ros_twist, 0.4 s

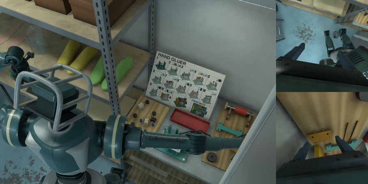R 255 -814 51, 39 -13 -91, 31 95 0, 87. L 229 221 432, 0 0 -100, -34 -94 0, 110. Base. Camera -501 -402 1421, 61 10 -79, 14 -99 -2

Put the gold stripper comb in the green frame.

right_twist: {linear: {x: -0.003, y: -0.008, z: -0.022}, angular: {x: 0.00, y: 0.00, z: 0.00}}
right_gripper: {position: 0.087}
left_twist: {linear: {x: 0.000, y: 0.000, z: 0.000}, angular: {x: 0.00, y: 0.00, z: 0.00}}
left_gripper: {position: 0.110}
cmd_vel: {linear: {x: 0.000, y: 0.000}, angular: {z: 0.000}}
